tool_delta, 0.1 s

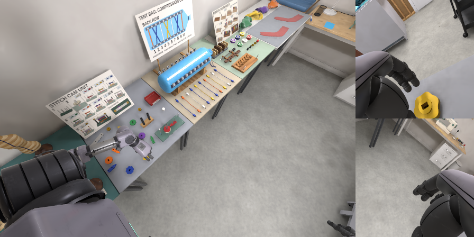R 509 587 -157, 0 100 0, 71 0 71, 96, tips 15 -12 123, 26 105 124, 5 106 125, -16 106 122, -40 102 103. L -209 863 191, -1 100 0, -82 -1 57, 57, tips 15 -11 124, 24 -83 125, 5 -83 125, -11 -40 66, -27 -38 60. Base. Head 45 62. Camera 899, 0 88 47, 100 0 0

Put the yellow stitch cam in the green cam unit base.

L500500510500500500501t500500500i500499500m500500500r500500500l500500500 B500500500 E501499
